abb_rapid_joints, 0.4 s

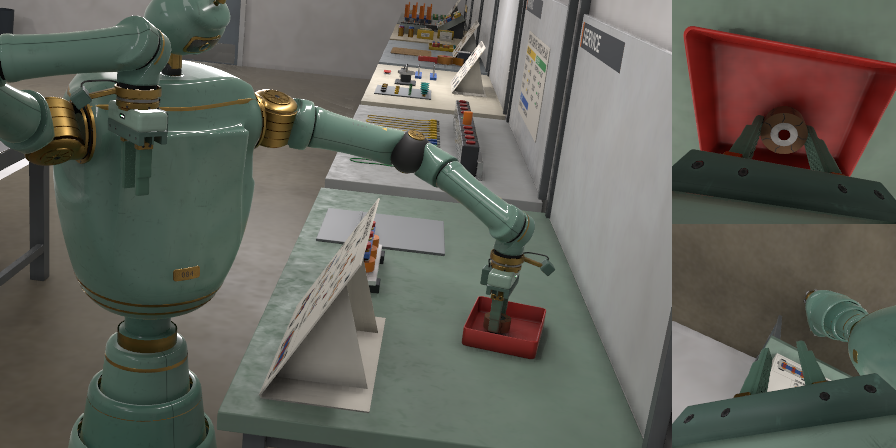R joints 138 52 -103 113 -101 122 -70, 384 -237 378, 0 0 -100, -100 4 0, 36. L joints 77 64 -91 59 116 -83 -131, 483 559 29, 0 0 -100, 50 -87 0, 55. Torso joints 351. Base. Camera 1637 -889 769, -73 62 -30, 62 78 9
T_ROB_R: MoveAbsJ [138.4,52.3,-103.4,113.5,-101.1,122.3,-69.6], vmax, fine, tool0;
T_ROB_R: g_MoveTo 35.7;
T_ROB_L: MoveAbsJ [77.2,63.6,-91.3,59.1,116.1,-82.9,-131.2], vmax, fine, tool0;
T_ROB_L: g_MoveTo 55.2;
Set_torso [350.6];
Set_base [0.0,0.0,0.0];

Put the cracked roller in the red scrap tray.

T_ROB_L: MoveAbsJ [76.0,62.8,-91.1,58.0,115.7,-81.4,-132.2], vmax, fine, tool0;
T_ROB_L: g_MoveTo 41.7;
